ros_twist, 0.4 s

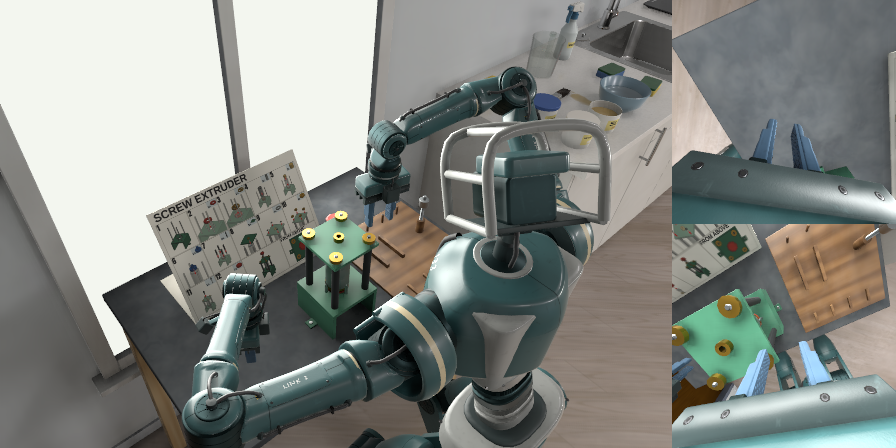R 345 -19 279, 1 0 -100, -22 -97 0, 42. L 352 340 84, 1 0 -100, 84 -54 1, 22. Base. Camera -268 654 1090, 55 -49 -68, -65 -76 2

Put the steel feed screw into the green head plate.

right_twist: {linear: {x: 0.069, y: -0.208, z: -0.071}, angular: {x: 0.00, y: 0.01, z: 0.54}}
right_gripper: {position: 0.042}
left_twist: {linear: {x: 0.000, y: 0.000, z: 0.000}, angular: {x: 0.00, y: 0.00, z: 0.00}}
left_gripper: {position: 0.022}
cmd_vel: {linear: {x: 0.000, y: 0.000}, angular: {z: 0.000}}
